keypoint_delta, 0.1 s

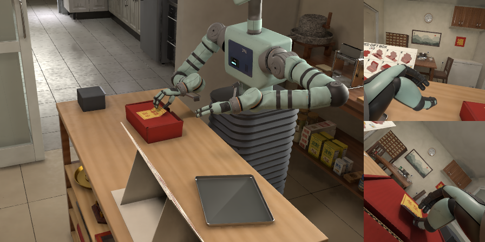R -63 781 1646, -53 80 -28, -71 -60 -36, 19, tips 13 21 104, 18 53 105, 4 53 105. L 103 676 1393, -74 53 42, 59 21 78, 27, tips 13 -19 105, 18 -59 105, 3 -59 105. Base. Camera 877, 2 46 89, 100 -5 0

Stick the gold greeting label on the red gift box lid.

R506493503521512510502504501t500493499i499504500m500504500 L500500500498499497503501504t500500500i500501500m500500500 B500500500
